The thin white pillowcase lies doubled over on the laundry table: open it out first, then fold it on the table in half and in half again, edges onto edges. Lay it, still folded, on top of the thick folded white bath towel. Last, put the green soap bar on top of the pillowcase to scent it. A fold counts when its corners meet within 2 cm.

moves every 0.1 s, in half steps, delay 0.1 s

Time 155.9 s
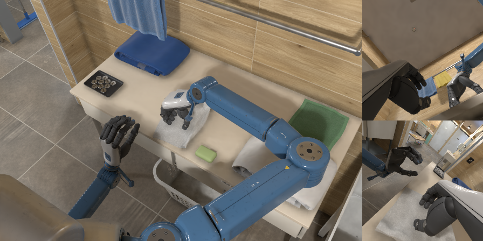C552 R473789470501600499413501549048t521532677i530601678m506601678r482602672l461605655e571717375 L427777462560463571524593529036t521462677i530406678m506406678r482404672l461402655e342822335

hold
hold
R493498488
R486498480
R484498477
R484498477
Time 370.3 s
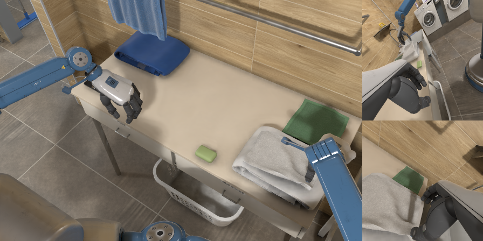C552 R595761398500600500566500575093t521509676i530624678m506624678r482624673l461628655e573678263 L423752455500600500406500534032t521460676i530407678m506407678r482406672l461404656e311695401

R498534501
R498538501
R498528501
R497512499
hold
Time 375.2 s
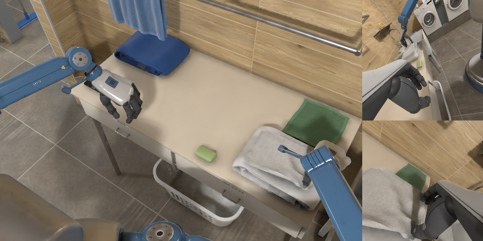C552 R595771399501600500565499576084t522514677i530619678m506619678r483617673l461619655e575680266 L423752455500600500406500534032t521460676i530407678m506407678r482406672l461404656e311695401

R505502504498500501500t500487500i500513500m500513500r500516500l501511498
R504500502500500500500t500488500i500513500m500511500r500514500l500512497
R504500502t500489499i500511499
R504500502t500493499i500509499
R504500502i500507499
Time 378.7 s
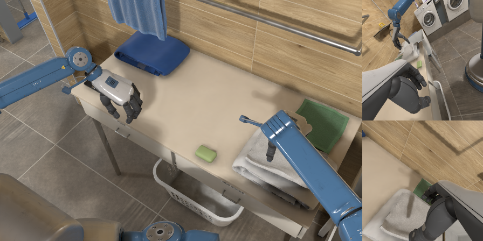C552 R565755418500600500558500582111t521500677i530633678m506633678r483633673l461635652e582681285 L423752455500600501406500534032t521460676i530407678m506407678r482406672l461404656e311695401

hold
R499498498
hold
hold
R479500508492500495500
R460504519484502489500
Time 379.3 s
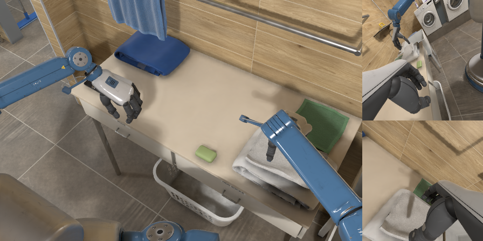C552 R564755419501600498558501581111t521500677i530633678m506633678r483633673l461635652e583682288 L423752454500600501406500534032t521460676i530407678m506407678r482406672l461404656e311695401

R445510528478502483500
R440512531475500482500e523558644
R440512531475500482500e517574650
R441510530475500482500e507578652
R446514527476500484500e497588644
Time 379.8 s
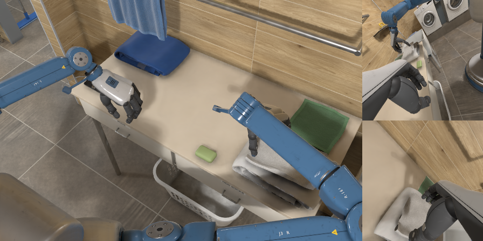C552 R550758427516596478560508579111t521500677i530633678m506633678r483634673l461635652e588695322 L423752455500600500406500534032t521460676i530407678m506407678r482406672l461404656e311695401

R452524521478500487500
R467530515485500490500
R482532506
R495524499
hold
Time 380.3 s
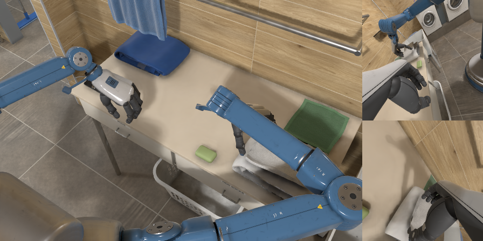C552 R544766430522592467561513578111t521500677i530633678m506633678r483634673l461635652e586709340 L423752455500600500406500534032t521460676i530407678m506407678r482406672l461404656e310695401

R498498497500500500500
hold
hold
R501504497
R504510495
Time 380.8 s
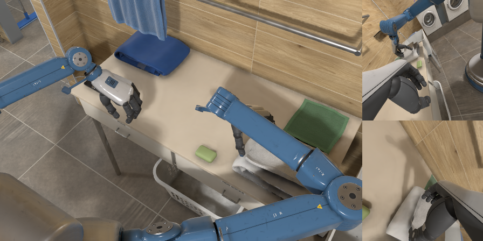C552 R544767430522592467561513578111t521500677i530633678m506633678r483634673l461635652e586709340 L423752455500600500406500534032t521460676i530407678m506407678r482406672l461404656e310695401

R504510495
R500506496
R496502498
hold
R499498498
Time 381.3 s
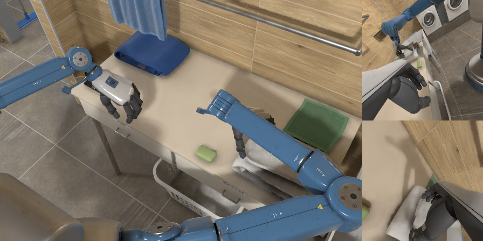C552 R545769430522592467561513578111t521500677i530633678m506633678r483634673l461635652e587709339 L423752455500600500406500534032t521460676i530407678m506407678r482406672l461404656e311695401

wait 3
R498496497
R497496495
hold
hold
R499496498
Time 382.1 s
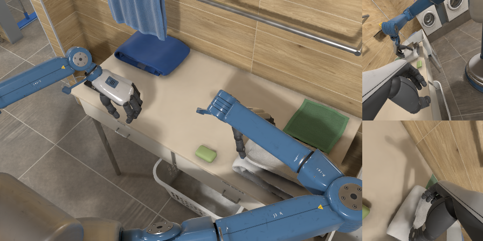C552 R544769429522592467561513578111t521500677i530633678m506633678r483634673l461635652e587709339 L423752455500600500406500534032t521460676i530407678m506407678r482406672l461404656e311695401

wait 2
R498498497
R498500497
hold
R499500498
R499500498
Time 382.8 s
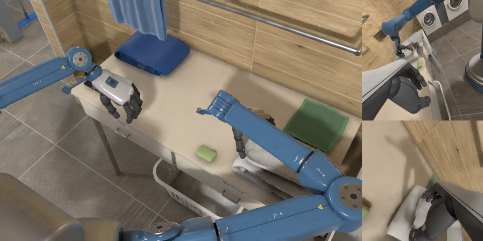C552 R544769429522592467561513578111t521500677i530633678m506633678r483634673l461635652e587709339 L423752455500600500406500534032t521460676i530407678m506407678r482406672l461404656e311695401

hold
R498500497
hold
hold
hold
hold
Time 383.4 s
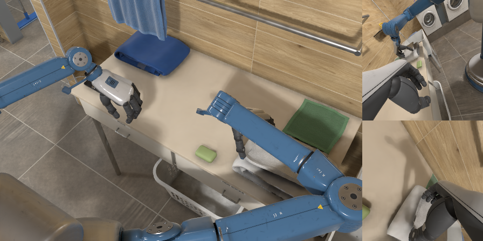C552 R544770429522592467561513578111t521500677i530633678m506633678r483634673l461635652e587709339 L423752455500600500406500534032t521460676i530407678m506407678r482406672l461404656e311695401

R499498498
hold
R499500498
hold
R498500497
R501500497
R503500498
R504500500
R506500499i501501499
R506500499
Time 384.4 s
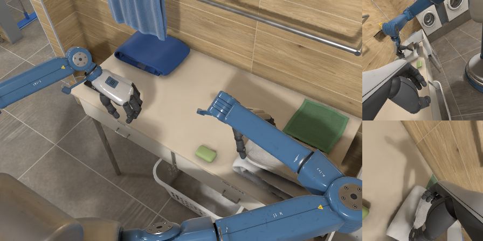C552 R545770430523592468561513578111t521500677i530632678m506633678r483634673l461635652e587708338 L423752455500600500406500534032t521460676i530407678m506407678r482406672l461404656e311695401

R506498499
R505498497
R505500497i500503500
R506500499
R506498499
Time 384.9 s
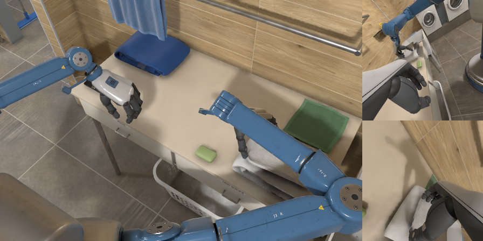C552 R547770430523592468561513578111t521500677i530632678m506633678r483634673l461635652e587707337 L423752455500600500406500534032t521460676i530407678m506407678r482406672l461404656e311695401

R505498497
R503500498i500502500
hold
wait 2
R501500497
R503500498
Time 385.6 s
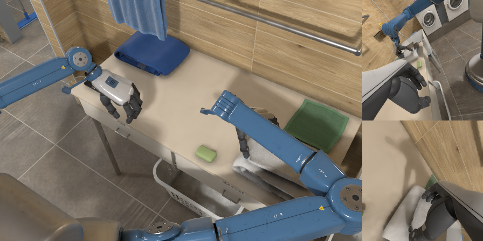C552 R548770430523592468561512578111t521500677i530633678m506633678r483634673l461635652e587706337 L423752455500600500406500534032t521460676i530407678m506407678r482406672l461404656e311695401

R505498497
R505498497
R505500497i500502501
R505500497
R505500497
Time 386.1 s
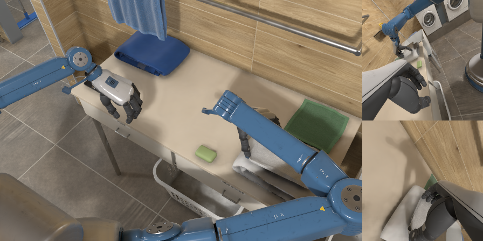C552 R549770430523592468561512578112t521500677i530634679m506633678r483634673l461635652e587705336 L423752455500600500406500534032t521460676i530407678m506407678r482406672l461404656e311695401

R507500496
R507500496i500501499
R505498497
hold
R501500497
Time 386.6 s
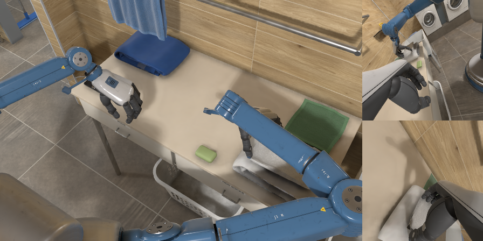C552 R551770430523592468561513578112t521500677i530634678m506633678r483634673l461635652e587704335 L423752455500600500406500534032t521460676i530407678m506407678r482406672l461404656e311695401

hold
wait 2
R501494497
R500488496i500500499
R500482496
R496480498i500499500
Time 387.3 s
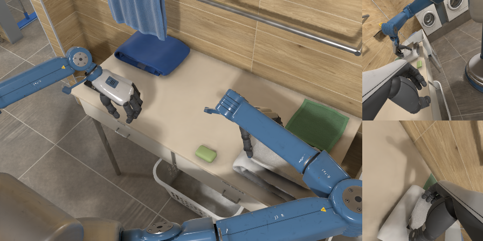C552 R551768430522592467561513578112t521500677i530634677m506633678r483634673l461635652e587704335 L423752455500600500406500534032t521460676i530407678m506407678r482406672l461404656e311695401

R486480497
R475480494
R470486492
R473492493
R481494495
